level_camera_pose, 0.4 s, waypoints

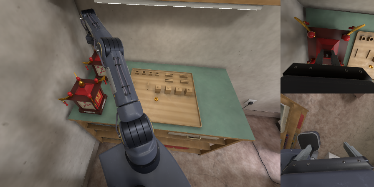R 545 375 -307, 0 100 0, 47 0 -88, 110. L -275 510 703, 0 100 0, 99 0 -12, 23. Base. Head 62 55. Camera 722, 0 82 57, 100 0 0
R636594173500600500547500412110 L431628426500600500599500488023 B500500500 E500500

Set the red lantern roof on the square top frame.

L431627426501600500599499488001 B500500499
